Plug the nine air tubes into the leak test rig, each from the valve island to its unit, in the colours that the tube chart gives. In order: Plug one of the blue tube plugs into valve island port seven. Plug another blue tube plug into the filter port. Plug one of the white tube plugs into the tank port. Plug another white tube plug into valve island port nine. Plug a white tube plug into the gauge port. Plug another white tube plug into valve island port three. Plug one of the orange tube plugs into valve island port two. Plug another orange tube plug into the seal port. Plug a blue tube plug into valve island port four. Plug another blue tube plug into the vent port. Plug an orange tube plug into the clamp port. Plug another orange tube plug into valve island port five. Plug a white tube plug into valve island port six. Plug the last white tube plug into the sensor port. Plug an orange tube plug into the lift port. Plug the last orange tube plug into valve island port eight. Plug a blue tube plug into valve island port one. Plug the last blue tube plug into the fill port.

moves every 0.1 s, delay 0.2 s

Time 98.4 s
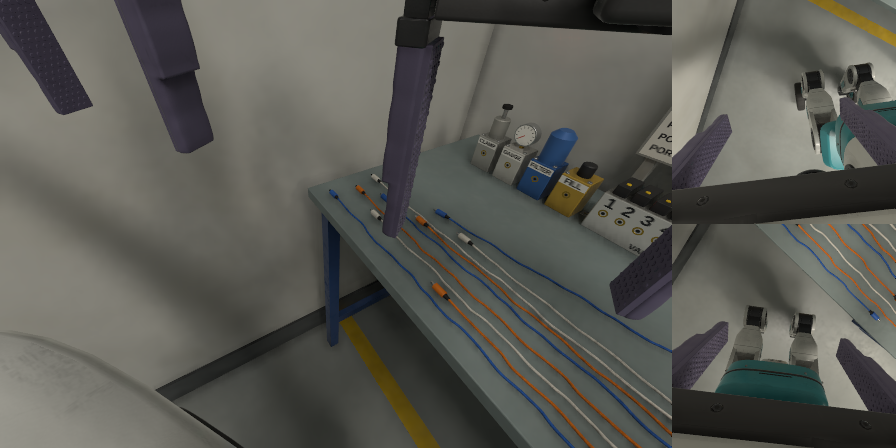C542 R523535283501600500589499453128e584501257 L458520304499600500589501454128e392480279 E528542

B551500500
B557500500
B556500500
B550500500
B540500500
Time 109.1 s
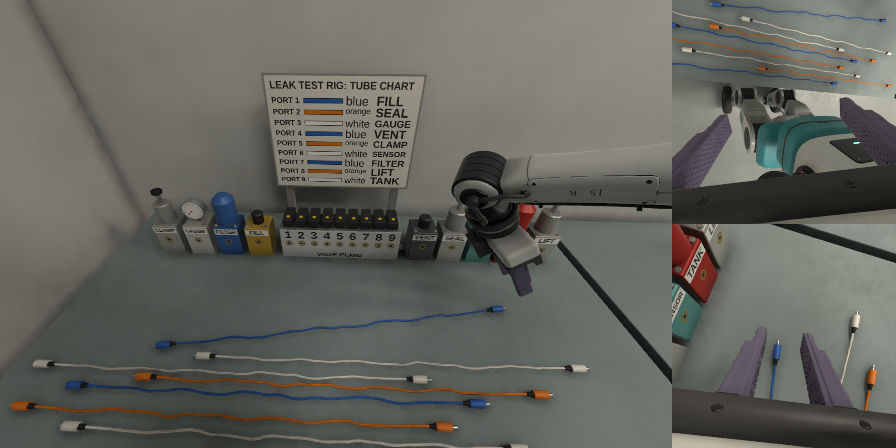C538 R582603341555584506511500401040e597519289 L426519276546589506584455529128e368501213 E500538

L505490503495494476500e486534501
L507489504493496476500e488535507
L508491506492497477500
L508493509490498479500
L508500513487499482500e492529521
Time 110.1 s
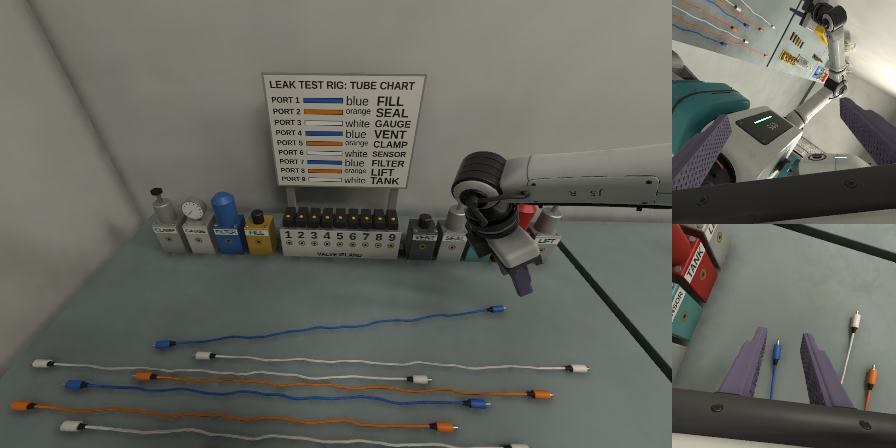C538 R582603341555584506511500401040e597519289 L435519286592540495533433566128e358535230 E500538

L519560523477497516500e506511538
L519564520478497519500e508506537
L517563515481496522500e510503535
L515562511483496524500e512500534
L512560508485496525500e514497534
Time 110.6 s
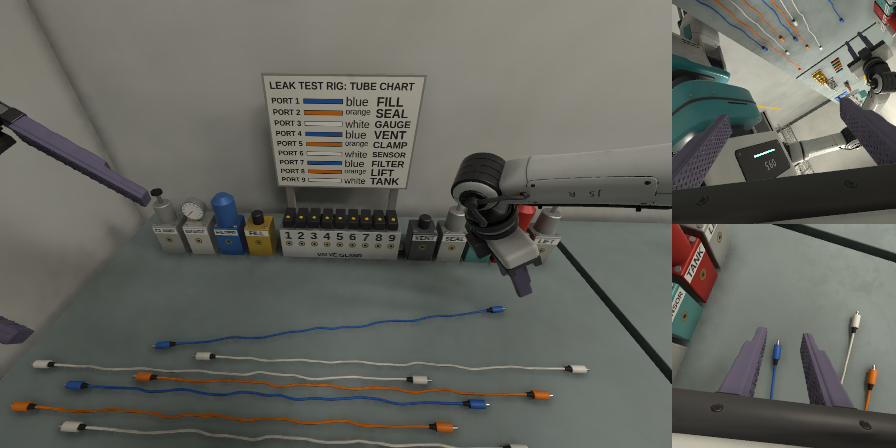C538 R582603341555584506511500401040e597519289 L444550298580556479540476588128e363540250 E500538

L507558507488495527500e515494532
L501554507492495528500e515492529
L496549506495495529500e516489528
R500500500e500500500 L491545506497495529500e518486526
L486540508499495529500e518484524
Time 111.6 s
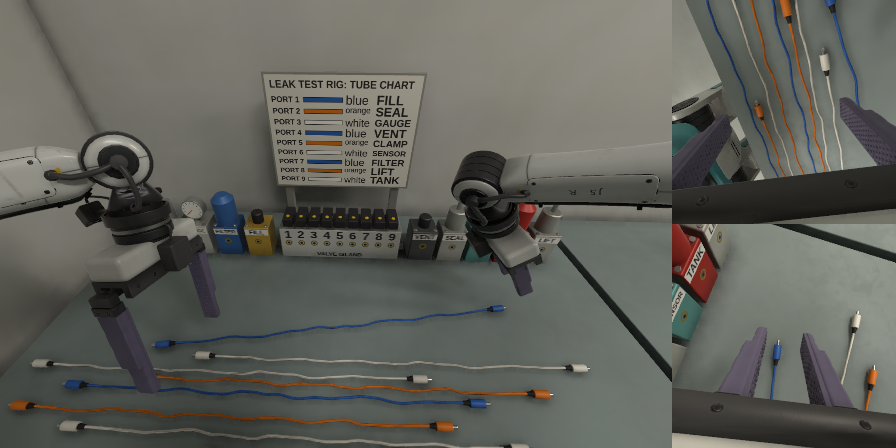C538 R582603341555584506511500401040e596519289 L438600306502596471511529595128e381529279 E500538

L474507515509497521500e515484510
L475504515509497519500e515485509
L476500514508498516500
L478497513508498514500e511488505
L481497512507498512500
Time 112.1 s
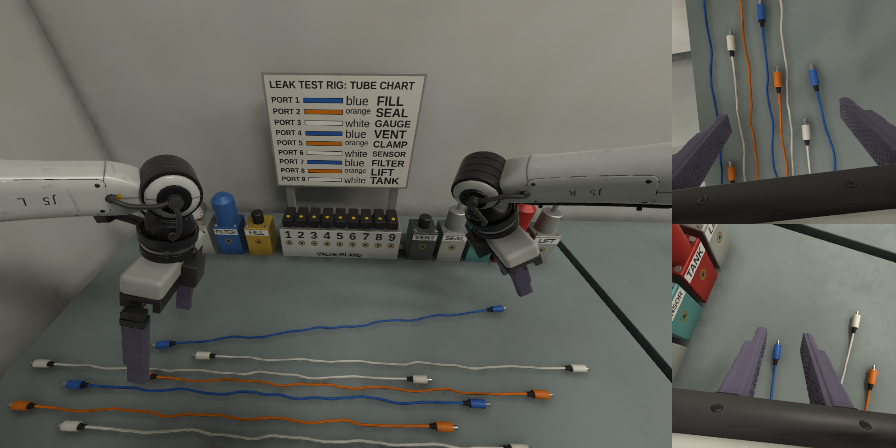C538 R582603341555584506511500401040e596519289 L423605315466593484495515599128e389521284 E500538

L485496510506499510500e510490504
L488496508505499508500
L491497506504500506500
L494498504502500504500
hold
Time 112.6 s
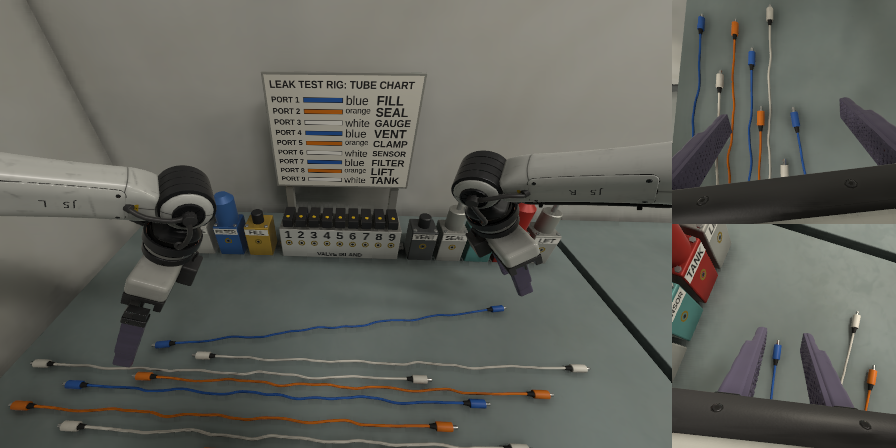C538 R582603341555584506511500401040e596519289 L415603320450586493491503600128e393516286 E500538

hold
R500504500500500500486 L500503500501500500460
R499508500 L501507501501500500460
R498512501 L501512502500499500460
R498514501 L502515502
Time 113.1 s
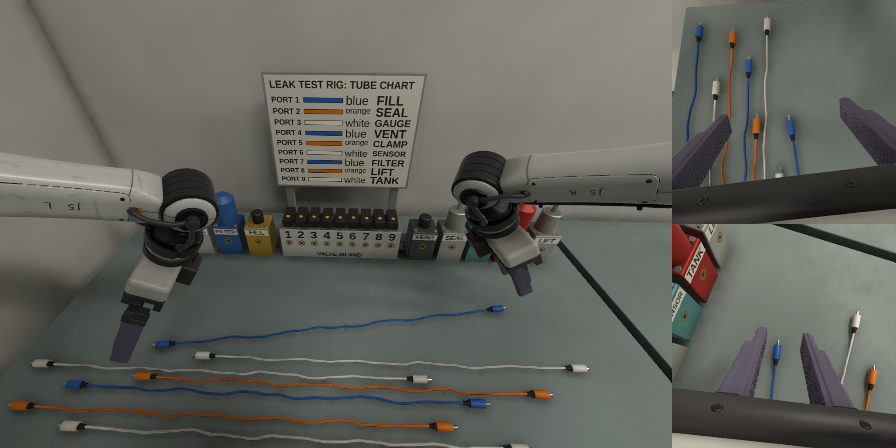C538 R582604341555584506511500401038e596520289 L413603321446584495491500600128e394517287 E500538

R498516500 L501517502e505506505
R498517500 L501517502500499499460
R499518501500501500500 L502518501500499499460
R499518501 L501518500500499500460
R499518501 L500518500501499500476
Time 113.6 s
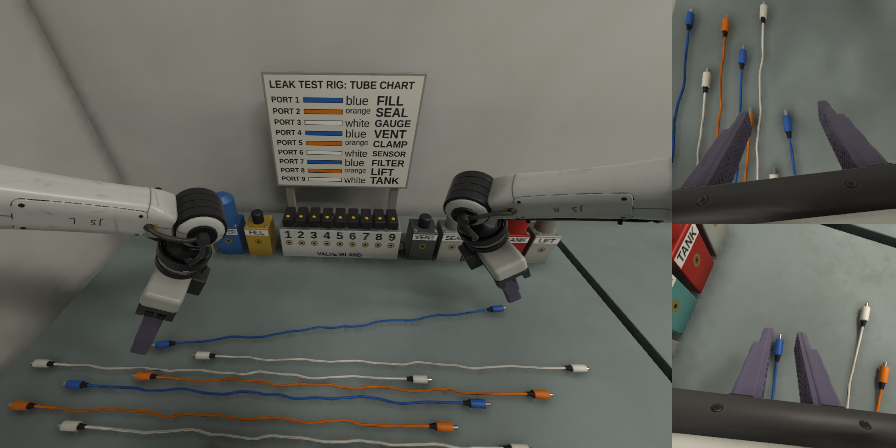C538 R581612341555583506511500401026e594524292 L414612322447584493489501599060e396521290 E500538

R499518500 L499517501
R499517499 L499517501
R499515500 L500516502
R499513500 L500513501
R500510500 L500509501
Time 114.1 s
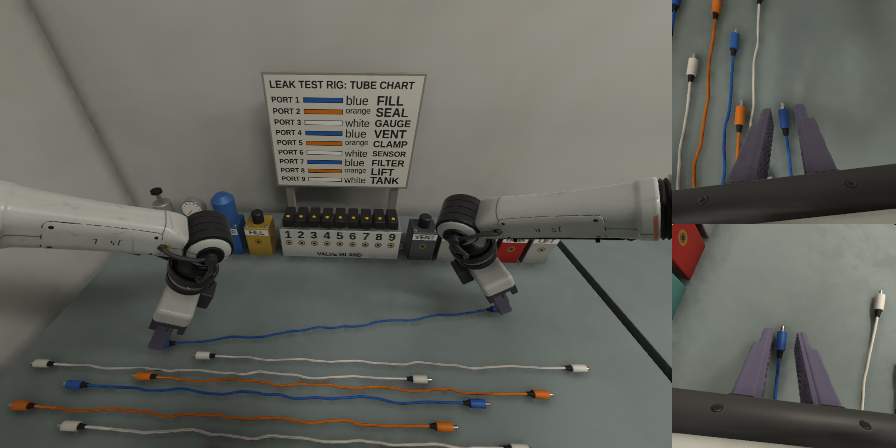C538 R580622341555583505510500401026e592529294 L414621322447584493488500599026e398526292 E500538

R501505500
L500501500e497504499
hold
hold
R501501500500500500496 L500500498500500500496
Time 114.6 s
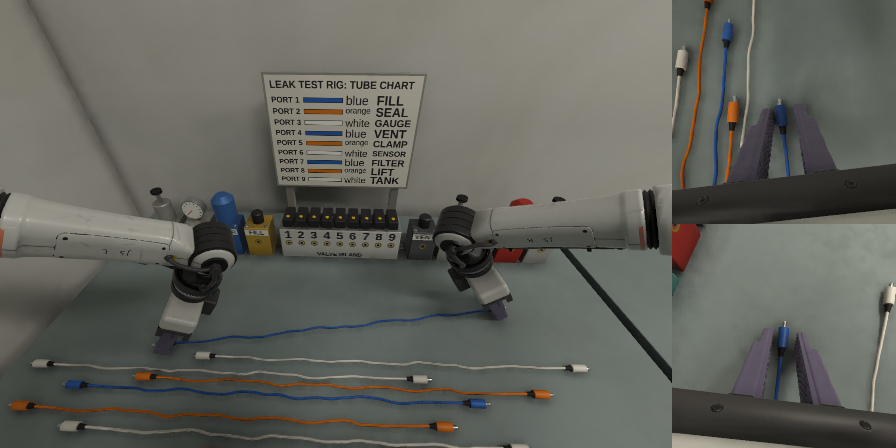C538 R580625341555583505510500401026e592531294 L414625322447585493488500599026e398529292 E500538

R502501501500500500474 L501500496500500500474
hold
L500500499
hold
hold
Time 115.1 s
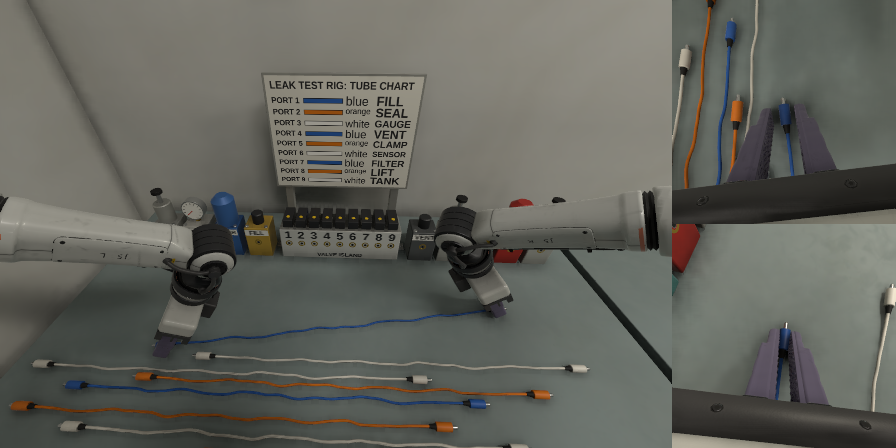C538 R581626342555583505510500401011e592531294 L414625321447585494488500599026e397529292 E500538

hold
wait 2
R500492500 L501492501
R500485500500499500500 L502482501499501500500
R499480501500498500500 L503476502499503500500
R499478501500497500500 L504476503500504500500
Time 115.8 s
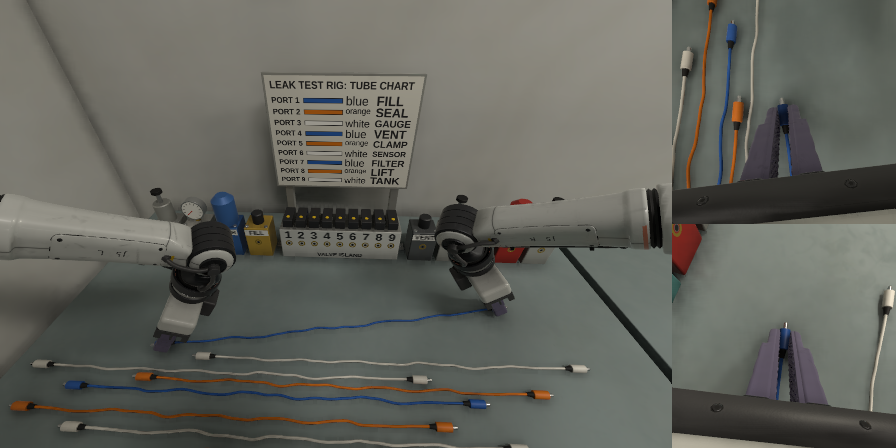C538 R581623342555584506511500401011e593529293 L415621322447585493489501599011e397527291 E500538

R498479501500496500500 L504480506500506501500
R496482501500493500500 L503485508500510501500
R492483502500490500500 L503486512500513500500
R488483504500488500500 L502486516500515500500
R484484508500487500500 L504485519500517500500
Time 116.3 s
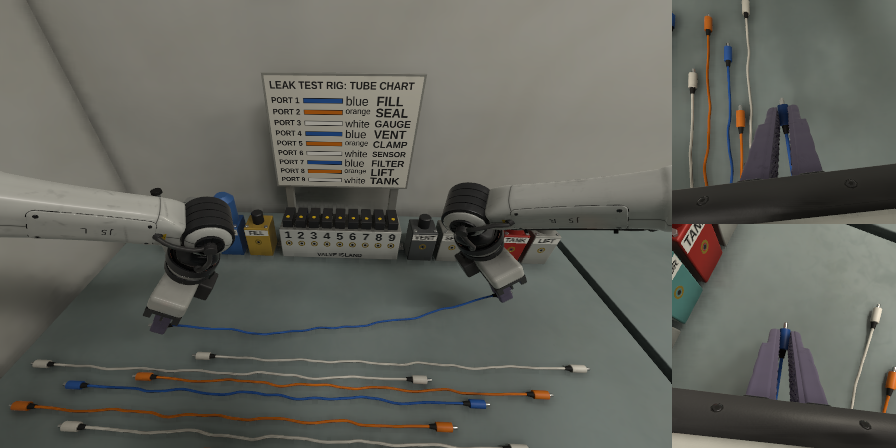C538 R579612342553584513523500403011e595523291 L416611326446584502504501600011e396521290 E500538

R481486510499486500500 L505485522500518500500
R477486511500485500500 L504486524500518500500
R473487512500484500500 L503488524500518500500
R471489512500484500500 L504490525500518500500
R471492511500485500500 L505493525500518500500
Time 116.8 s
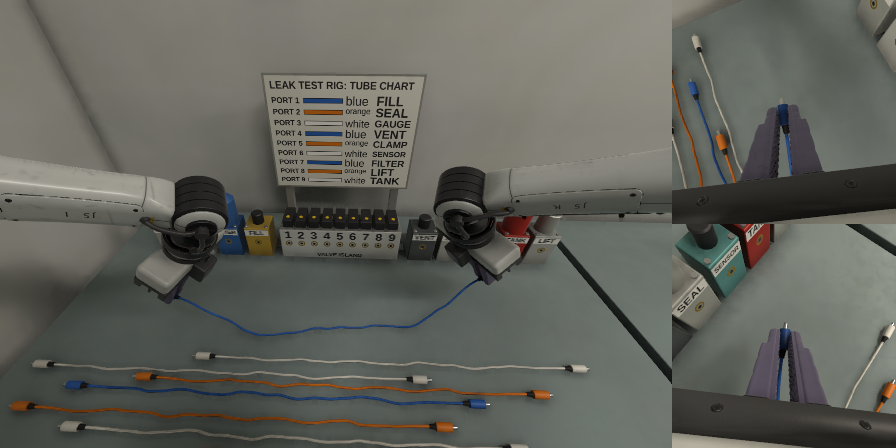C538 R567604348548584526548500412011e593519291 L418603338450584519537501593011e395517288 E500538

R472495511500485500500 L504495524501518500500e497495496
R473496511500485500500e489495503 L504496522501518500500
R473498510500485500500 L504497520500518500500
R473500509500485501500 L504499518500518500500
R470501509500485501500 L505501515500518499500
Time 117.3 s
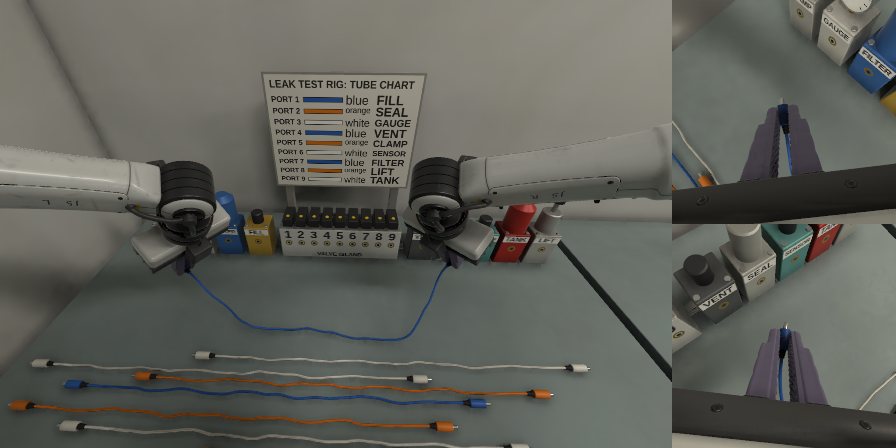C538 R552600354539583539571499430011e587516293 L421600351459584535566501575011e393515286 E500538

R467502507501485500500 L506502513500518500500
R465502506501485500500 L506504512501518500500
R464503506500485501500 L506505512500518500500
R465504508500485501500 L506506512500518500500
R466506509500484500500 L505507512500518499500
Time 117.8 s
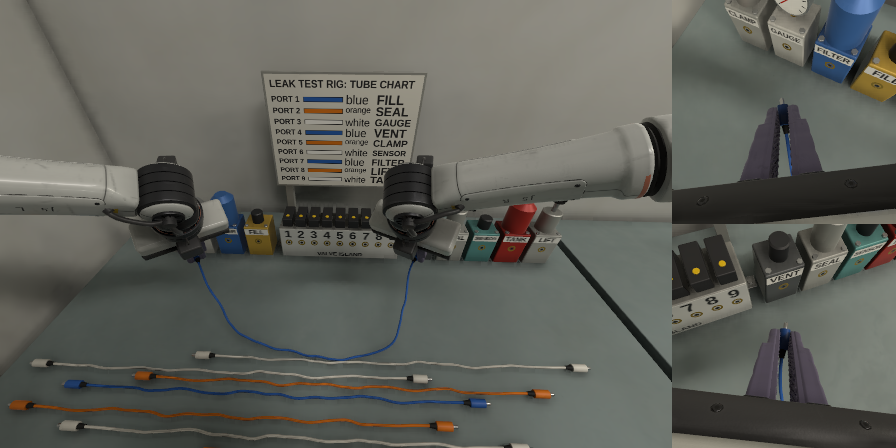C538 R534601358526584548588500453011e580517296 L424601359473584547588501548011e388517283 E500538

R468507510500484500500 L505507512500518499500
R471508511500485500500 L505506513500518500500e489512495
R477509511500486501500 L505507513501517500500
R482510510500486501500 L504509514501516500500
R488510509501488500500 L504509514500515500500
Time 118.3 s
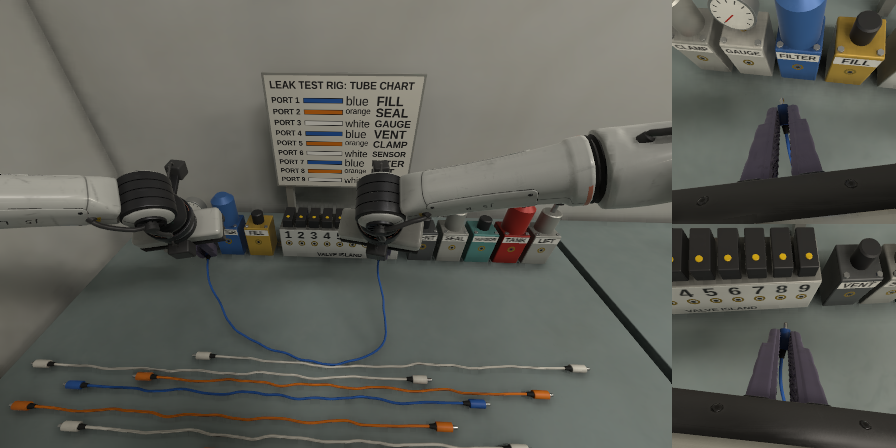C538 R518606364512584553598500479011e574521299 L427606366490584553599501517011e383523280 E500538

R493509509501490500500 L503509513500512500500
R497510510500493501500 L501510513500508500500
R500511511 L501512513500505500500
R501512512500499500500 L502512514
R500511511 L503512513
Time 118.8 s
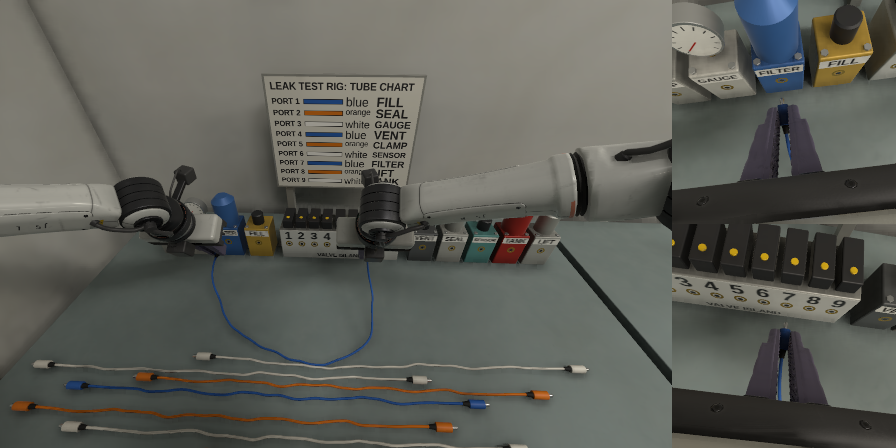C538 R514612369502584555600500495011e574526300 L429612373501585553600501497011e384526282 E500538

R500506507 L502507509
hold
hold
hold
L499500500
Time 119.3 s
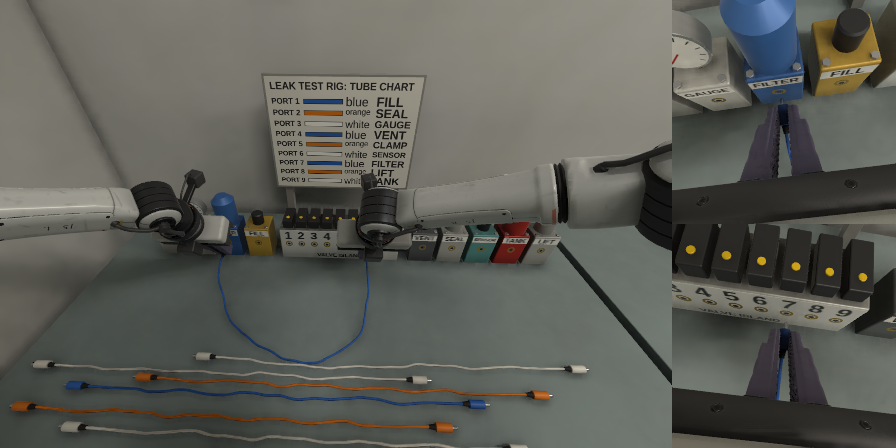C538 R514615372502584555600500496011e572528301 L429615377501584554600501496011e387528284 E500538

hold
L499500500
L499500500
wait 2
R500501502 L500500501
R499501504 L500500502
R498502505 L500500503
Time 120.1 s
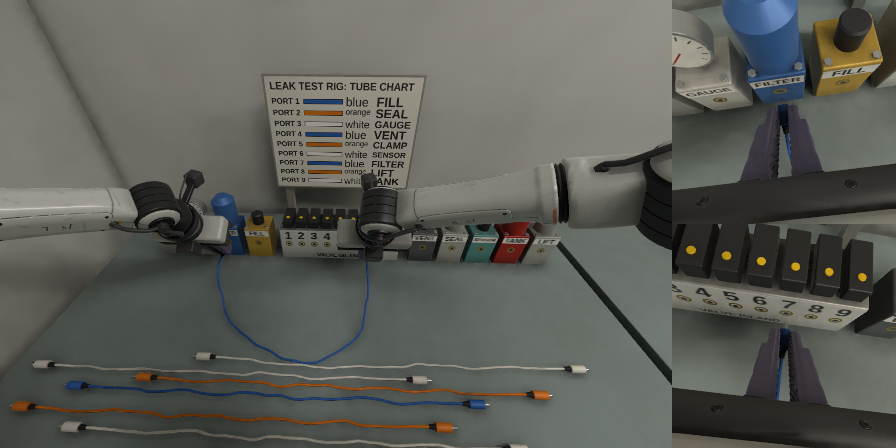C538 R514615373503583555600500495011e572528301 L429615377501584554600501496011e387528284 E500538

R499502506 L499500504
hold
hold
L501499500
hold
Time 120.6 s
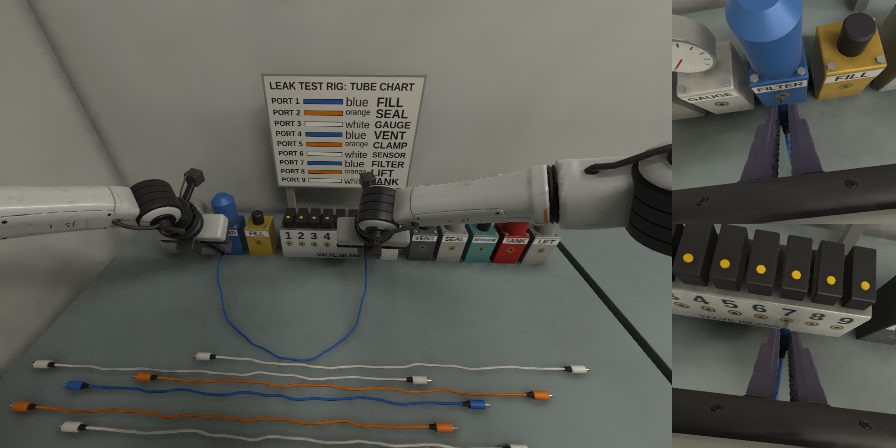C538 R514616375502583555600500495011e571529301 L429615379501584554600501496011e387529285 E500538

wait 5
R499500501
R499501503
R499501504
R500500505 L501500500
R500500505500500500500
R500500507
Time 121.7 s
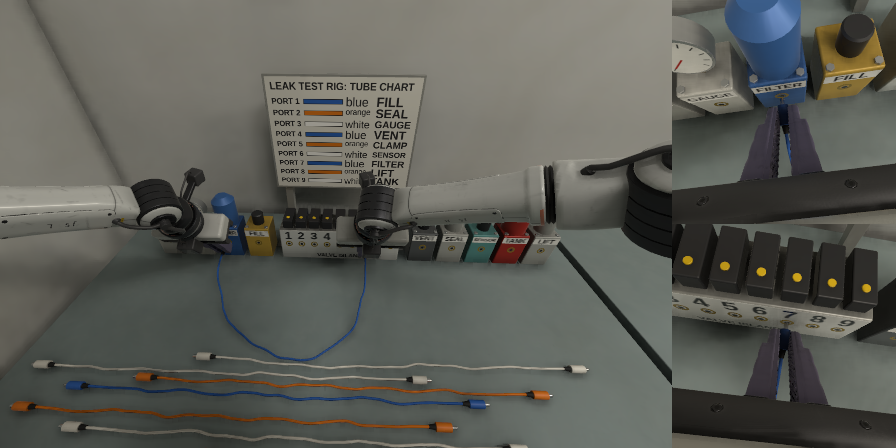C538 R514616376503584555600500495011e570530301 L429615379501584554600501496011e388529285 E500538

R500500508
R499500508
hold
hold
hold
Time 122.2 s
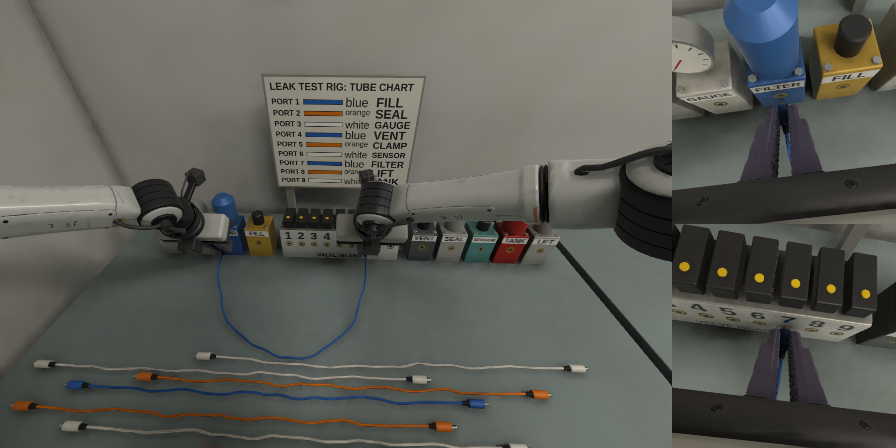C538 R514616378503584554600499495011e569530302 L429615379501584554600501496011e388529285 E500538

hold
R499499505
hold
R500499506
hold
R499498505
hold
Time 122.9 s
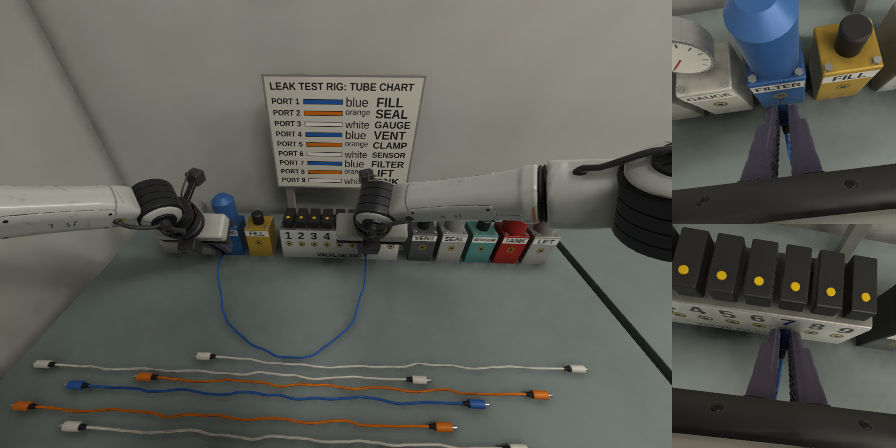C538 R514616378503584554600499495011e569530302 L429615379501584554600501496011e388529285 E500538

hold
R500498505
R500498506
hold
R500498507
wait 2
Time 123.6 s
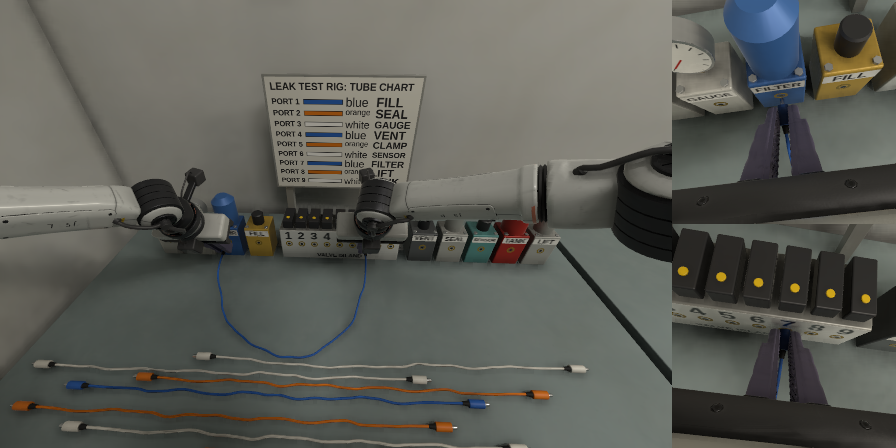C538 R514616378503585553600500495011e569530302 L429615379501584554600501496011e388529285 E500538

R500498505
R500498504
R500499503
R499499501
R499499499
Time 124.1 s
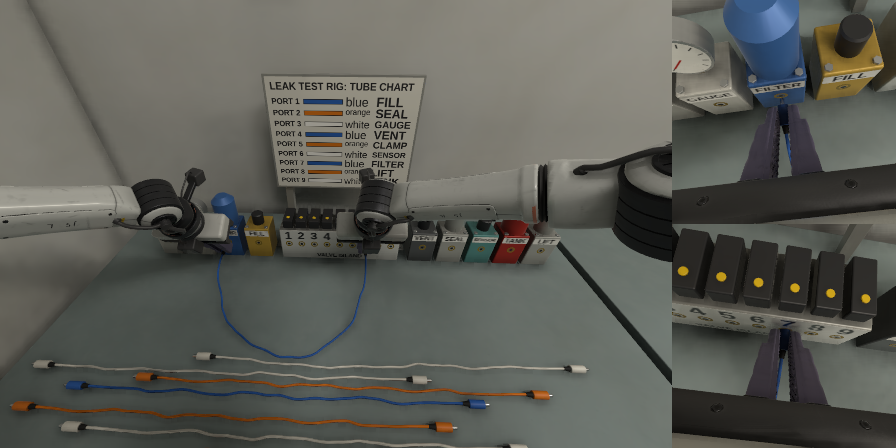C538 R514616378503584554600500495011e569530301 L429615379501584554600501496011e388529285 E500538

R499499498
hold
hold
R498499498 L499499501
L499499502
L499500503
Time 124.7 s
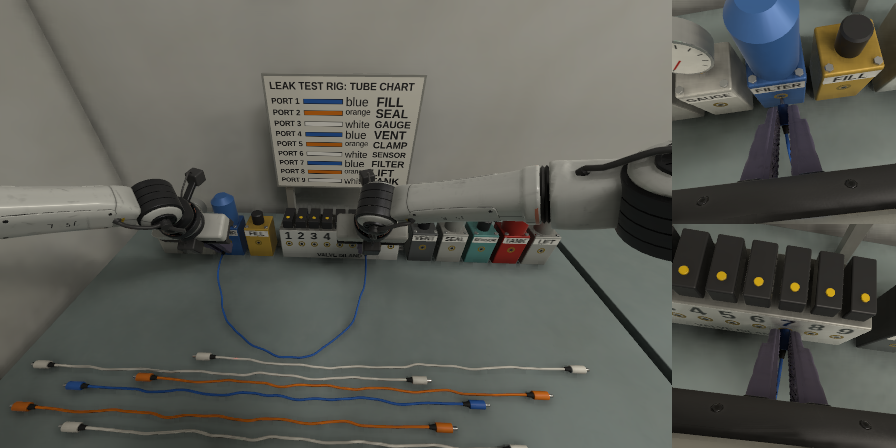C538 R514616378503583555600500495011e569530301 L429615379501584554600501496011e388529285 E500538

R499499498 L500500504
L499500505
L499500507
L499499507
R498499498 L499499508501500500500
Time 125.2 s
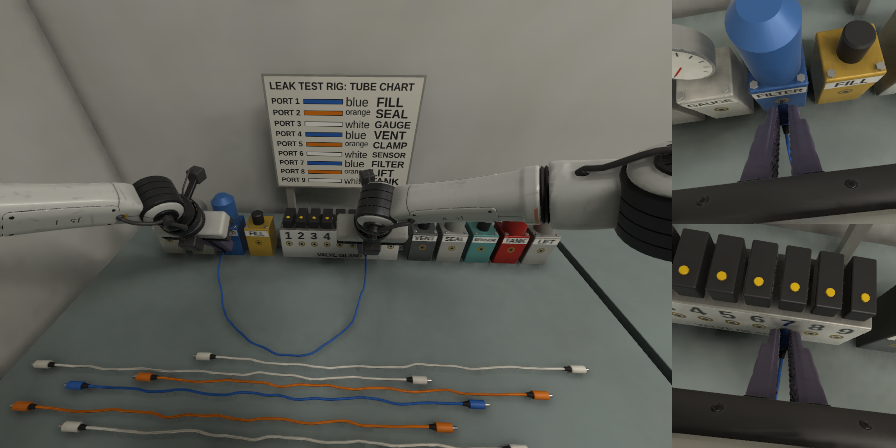C538 R514616378503583555600500495011e569530301 L429615381501585553600501496011e389529286 E500538

L499499508
L499499508
hold
hold
R498499498500500500514 L499498504
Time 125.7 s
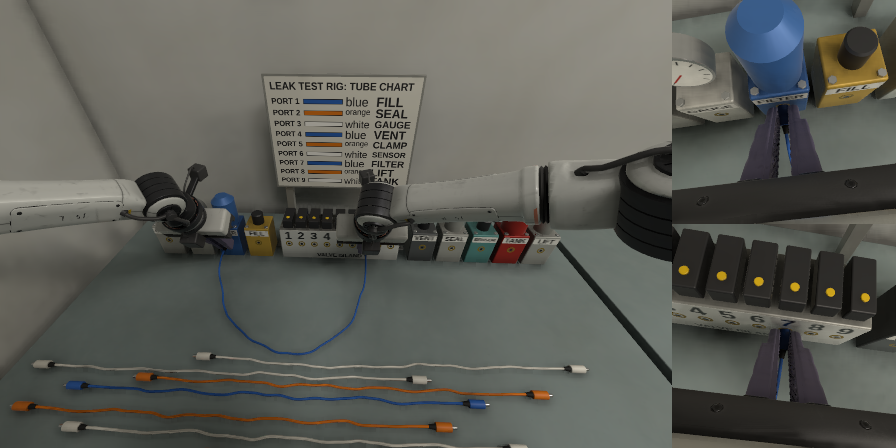C538 R514616378503583555600500495011e569530301 L429615382501585552600501496011e390529287 E500538

R498499498500500500509 L499498503
L499498502
L499498501
L500499500
R500500499 L499499499
hold
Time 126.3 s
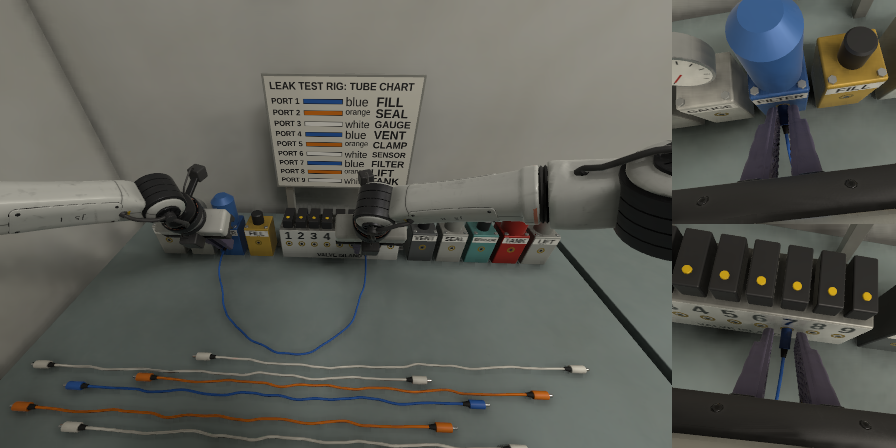C538 R513616377503583555600500495020e569530301 L429615382501585553600501496011e389529286 E500538

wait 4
L499499498500500500514
L499499498500500500509
hold
L500499499
hold
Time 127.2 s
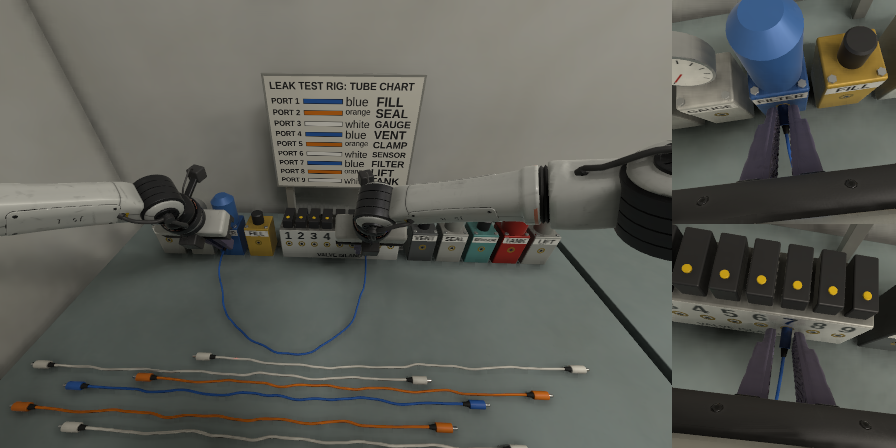C538 R513616377503583555600500495020e569530301 L429615381502584554600501496025e389529286 E500538

hold
hold
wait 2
R500492496 L501492496
R499483492 L502484491
R499479488 L501478488
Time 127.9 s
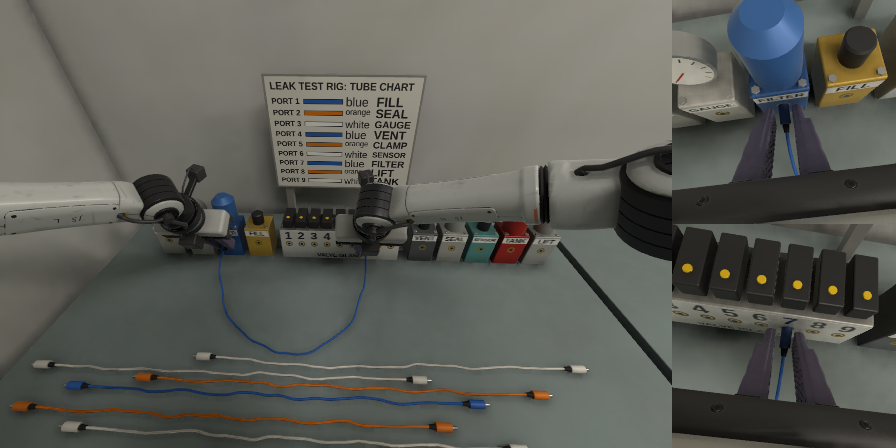C538 R513616377503583555600500495020e570529301 L429614381502584553600501496020e388529285 E500538

R500480486 L500479486500499500500
R502485485499504500500 L499484485500495500500
R506490483499510500506 L499491483500491500506e498489495
R513493481500514500500e501489497 L498495481499487500500
R521494479500516500500 L499495480499485500500
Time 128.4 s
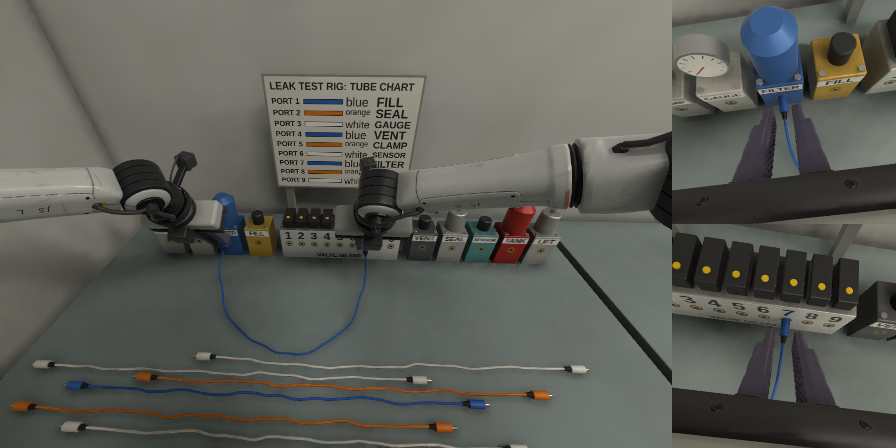C538 R514606370505584555600500491020e573523300 L429604374499584554600501501020e384523281 E500538

R530493478500517500500 L500495479500483500500
R535495477499518500500 L501496479500482500500
R541496478499519500500 L502496479500481500500
R545497478500519499500 L502498479500481500500
R548497478500518499500 L503498478499482501500
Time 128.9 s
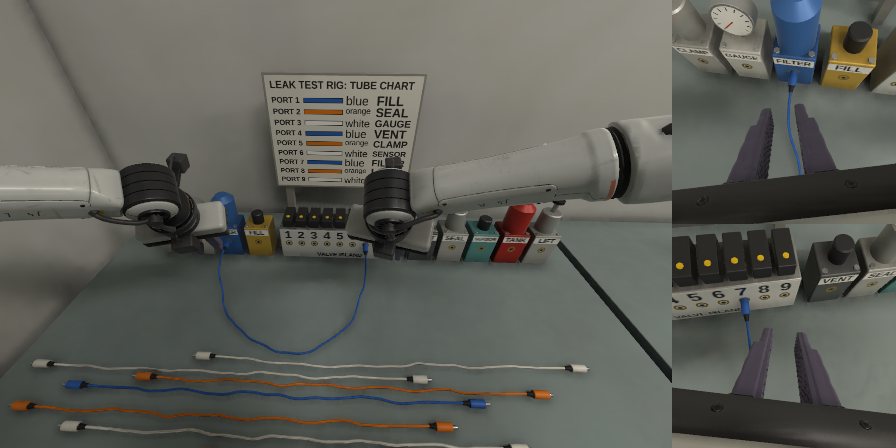C538 R528602358521584551592500460026e580517296 L428601362483584551595500531026e386519282 E500538

R548498477499518500500 L504497477499482500500
R546498476499519500500e523494487 L504497477500481500500
R543498475499519499500 L503499477500481500500
R542499473500519499500 L503501475499482500500
R542501471500519500500 L503502474499482500500
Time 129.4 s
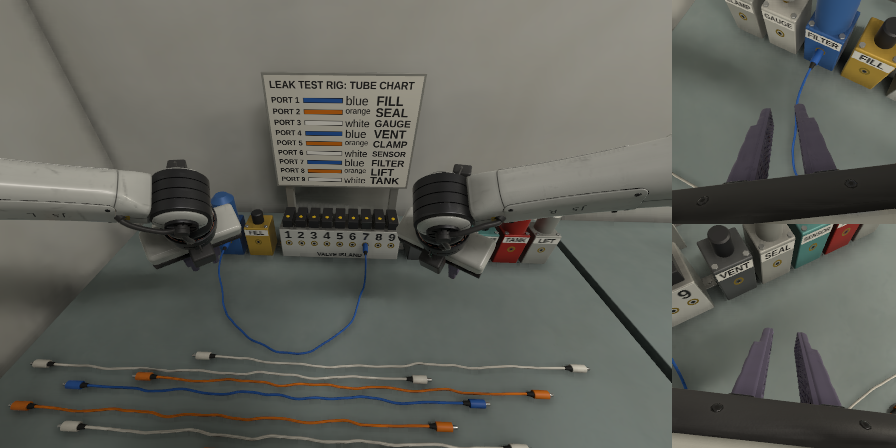C538 R554600345538584540573500431026e593514289 L430600350466584542578500562026e393517286 E500538

R545502470499518500500 L504503472500482500500
R547503470499518499500 L504504470500482500500e514498508
R547506470500519499500 L505505469499481500500
R545507471500519500500 L505506469499481500500
R542508472499518500500 L505508471500482500500
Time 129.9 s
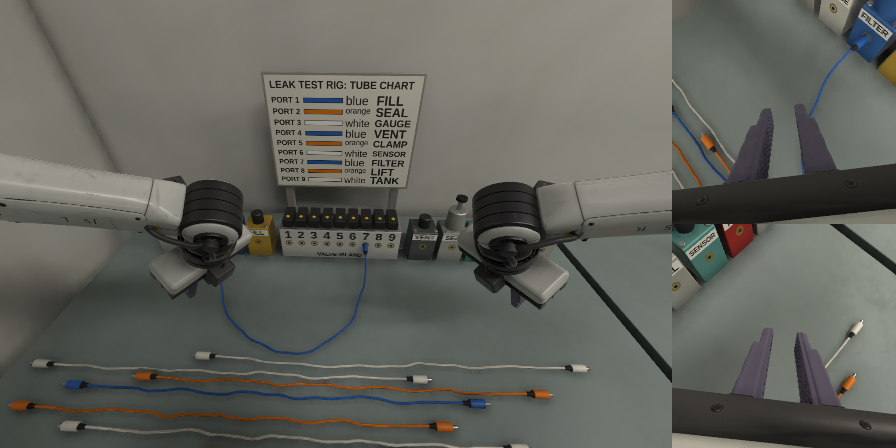C538 R576601330548584526548500412026e605515281 L432601336455584530556500583026e398517289 E500538

R537508474499518499500 L505508474500482500500
R531510477500518499500 L505510478499482500500
R525511481500517500500e512514488 L503511482499483500500
R518511486499515500500 L501511488500485500500
R511511491500513499500 L500511493500487500500
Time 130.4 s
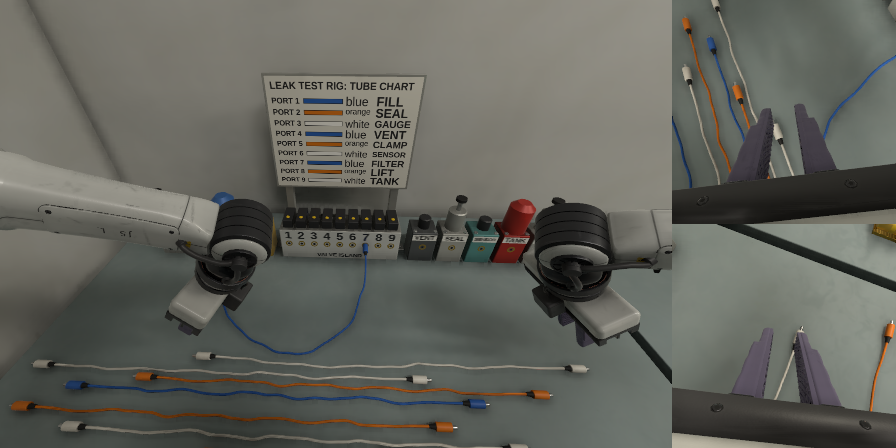C538 R599607315554584507512500401026e619522269 L435606320447584510521501598026e405521294 E500538

R505514495500509499500 L499515497500491500500
R501518498500504500500 L499519499
R500521500 L501520500
R499520500 L502519501
R499512500 L501512501
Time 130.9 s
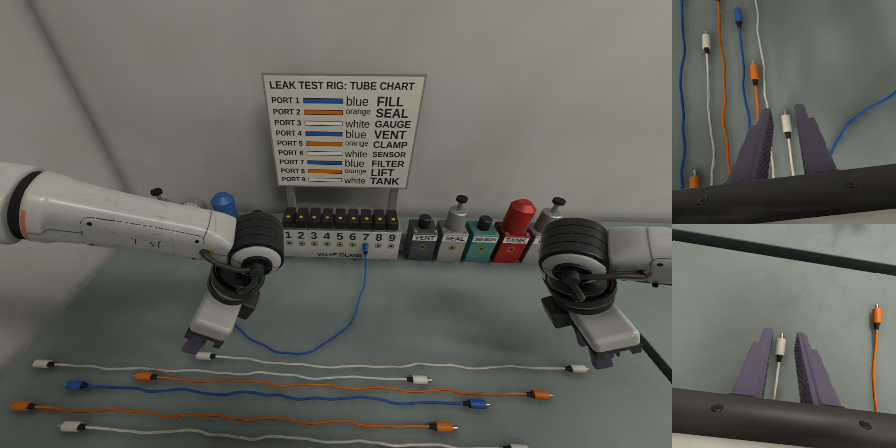C538 R603615311555583497495500400026e619527270 L435614317446584502504501600026e407527296 E500538

hold
R500500500
hold
L500500500
R500502500 L500502499
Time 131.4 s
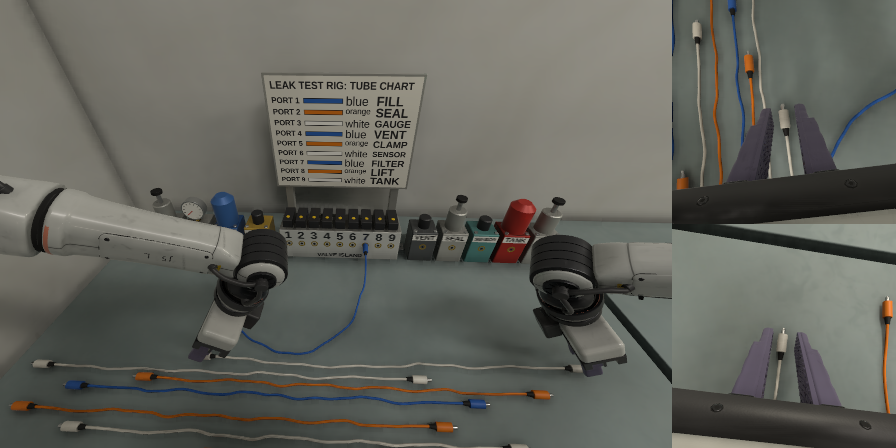C538 R603619311555584497495500400026e618528271 L435618317446584502504501600026e408528297 E500538

R500505500e501507500 L501505498500499500500
R499508499 L502508498
R499509499e501509500 L502509499
R500509500500499500500 L501510499
R500509501 L500509500
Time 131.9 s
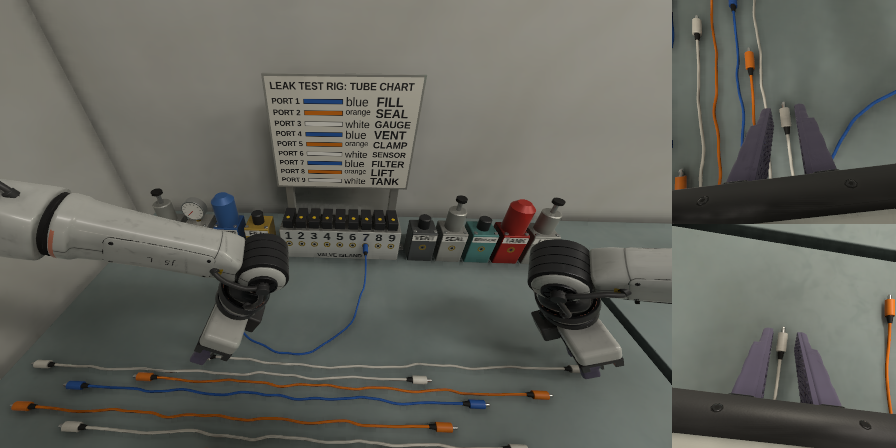C538 R602622311555584497495500400026e618531272 L436621316446584501504501600026e409531297 E500538

R500508501 L499507500500500499500
R500506500 L499506500
L500504500
hold
hold
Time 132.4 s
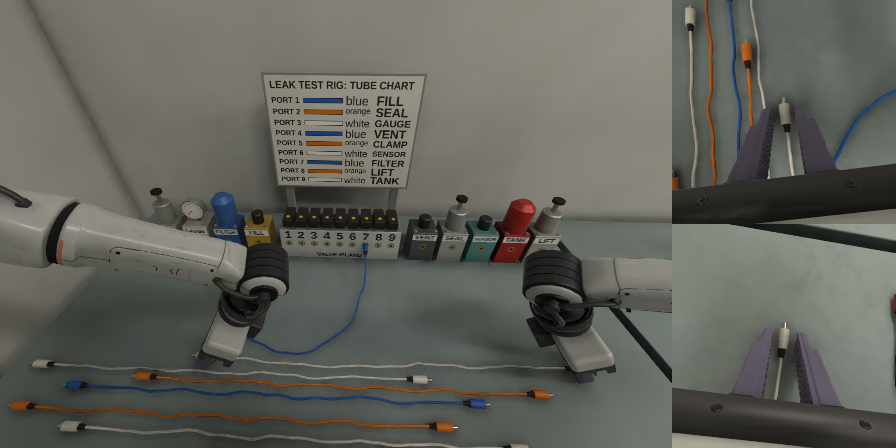C538 R603625311555584498496500400026e618533272 L435625316447585501504501600026e409532297 E500538

R500500500500500500474 L500501500500500500474
hold
hold
hold
hold
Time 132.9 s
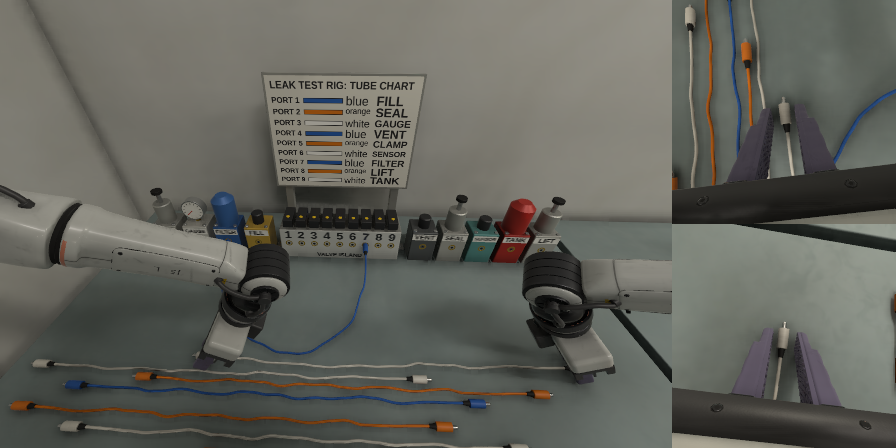C538 R603625311555584498496500400025e618533272 L435624316446584501504501600026e409532298 E500538

hold
hold
hold
R499492502 L501494502
R498482503 L502486503500501500500
R497477502500499500500 L503479502500502500500
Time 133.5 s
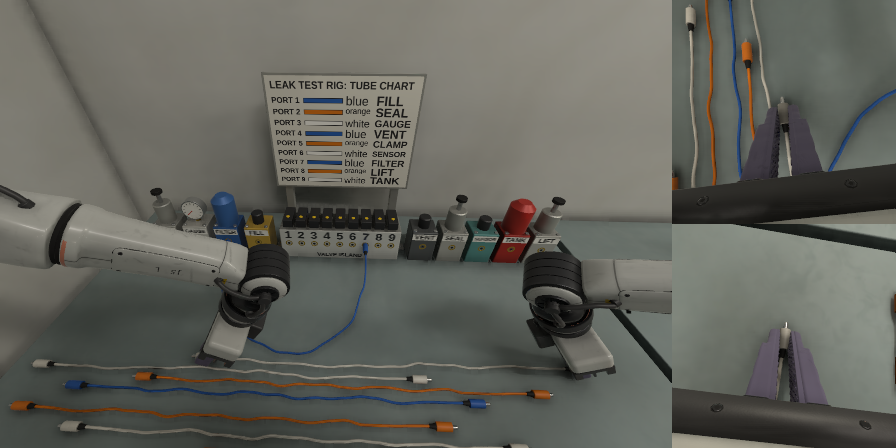C538 R603625311555584498496500400011e618532272 L435624316446584501503501600011e409532297 E500538

R497476502500498500500 L504476502500502500500
R498479505500494500500 L506477505500506500500
R499482508500490500500 L510480510501510500500e506484500
R500482512500487499500 L516482516501513500500
R501482518500485499500 L523482522501516500500
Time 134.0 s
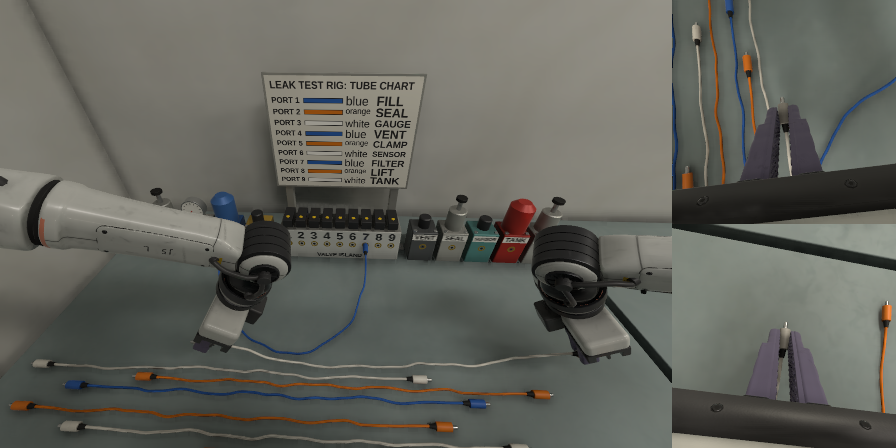C538 R601613313555584502503500400011e620528269 L438613318447585505511501599011e410524297 E500538

R502483525499484500500 L530482528501517500500
R504485531500483500500 L535482532502518499500
R504486535501482500500 L540484532502518499500
R502487535501482500500 L543486531502518499500
R499489534500482500500 L544489528502518499500
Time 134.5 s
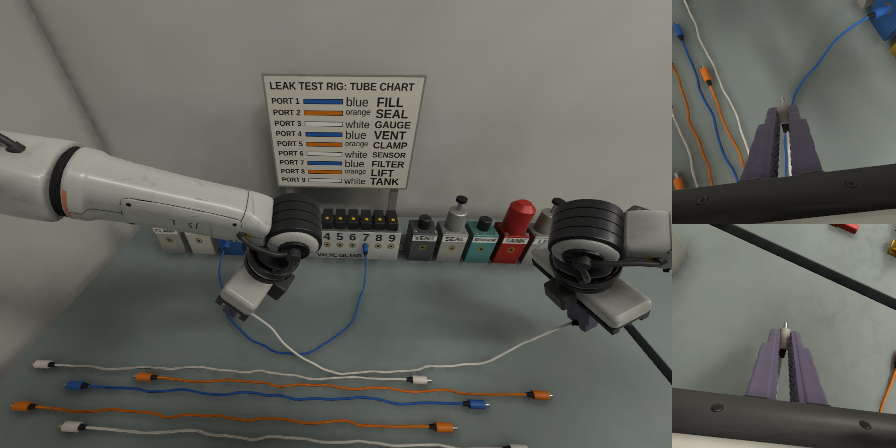C538 R602605326552584517532499405011e621525266 L453604333452585523541498591011e421520299 E500538

R498493531500482500500 L544492526502518499500
R499495527501482500500 L542495524502518499500
R500497524501482500500 L540499521501518499500
R499500520500482500500 L542502519501518498500
R499502517500482500500e505500491 L546504517502518497500
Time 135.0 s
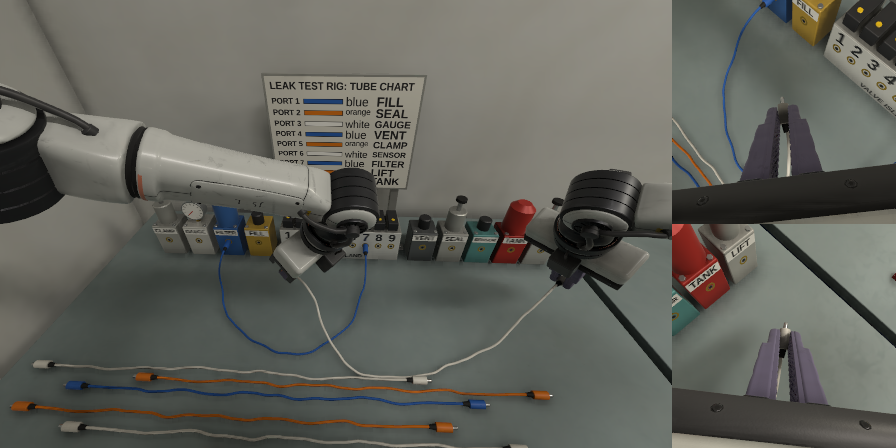C538 R602600343543584534562500422011e622525265 L477599348463584539569496573011e435520300 E500538

R499504515501482500500 L548505515502519496500
R499504514500482500500 L548505512501519497500
R500506513500482500500 L547506512501518497500
R500508512500482500500 L546508512501518497500
R499509512500482500500 L542509512501518497500
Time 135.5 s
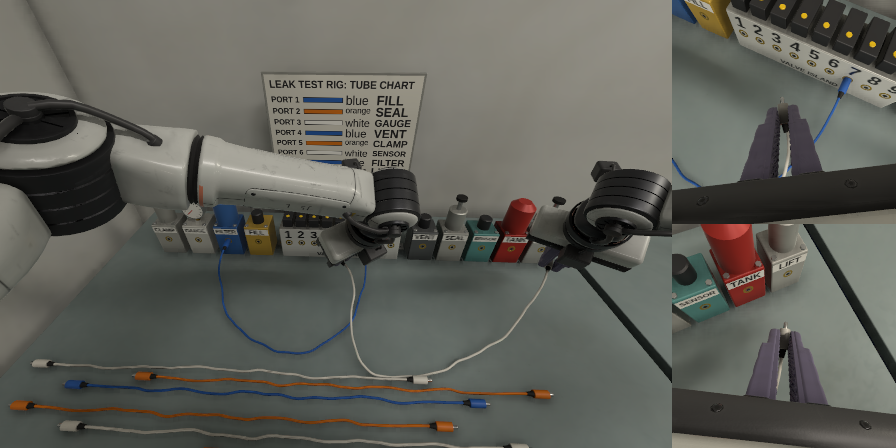C538 R601601352530583546585499447011e624525261 L502601356483585550589492545011e446524301 E500538

R498508513500482500500 L538509512502518496500
R499509514500483501500 L532509513502517496500
R499510515500484501500 L525508514501516497500
R499509515501485500500 L519509514501515498500
R499509515501487499500 L514509515501513498500
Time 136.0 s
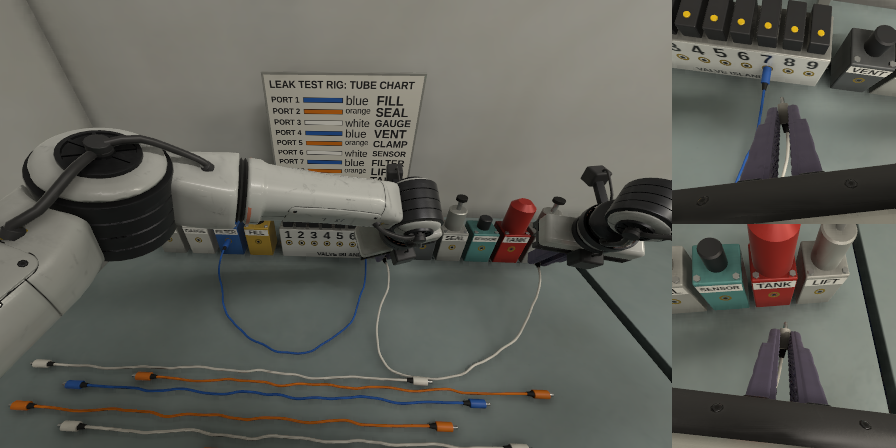C538 R601605359514584553597500475011e626528259 L522605363502584554598487517011e452529300 E500538

R500511515500491500500 L507511514501509498500
R500512515500495500500 L503512514500505498500
R499513514e492500514 L501514514500502499500
R499513512 L500513513
R500509507 L500508508
